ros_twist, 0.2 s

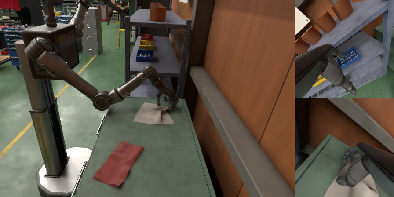R 804 -205 1097, 0 0 -100, 100 -10 0, 67, tips 18 12 148, 28 97 149, 7 98 148, -12 48 79, -25 46 71. L 399 409 1497, 0 0 -100, -100 0 0, 114, tips 18 13 147, 25 -124 148, 5 -125 149, -15 -125 145, -33 -123 122. Camera 681 -1287 1707, 0 88 -47, 100 2 5

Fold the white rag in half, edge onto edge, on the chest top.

right_twist: {linear: {x: 0.015, y: -0.002, z: -0.001}, angular: {x: 0.00, y: 0.00, z: 0.00}}
right_gripper: {position: 0.101}
right_thumb: {thumb_x: 0.000, thumb_y: -0.054, thumb_z: -0.005}
right_index: {index_x: 0.000, index_y: 0.039, index_z: 0.000}
right_middle: {middle_x: 0.000, middle_y: 0.057, middle_z: -0.006}
right_ring: {ring_x: 0.000, ring_y: 0.000, ring_z: 0.000}
right_little: {little_x: 0.000, little_y: 0.000, little_z: 0.000}
left_twist: {linear: {x: 0.000, y: 0.000, z: 0.000}, angular: {x: 0.00, y: 0.00, z: 0.00}}
left_gripper: {position: 0.114}
left_thumb: {thumb_x: 0.000, thumb_y: 0.000, thumb_z: 0.000}
left_index: {index_x: 0.000, index_y: 0.000, index_z: 0.000}
left_middle: {middle_x: 0.000, middle_y: 0.000, middle_z: 0.000}
left_ring: {ring_x: 0.000, ring_y: 0.000, ring_z: 0.000}
left_little: {little_x: 0.000, little_y: 0.000, little_z: 0.000}
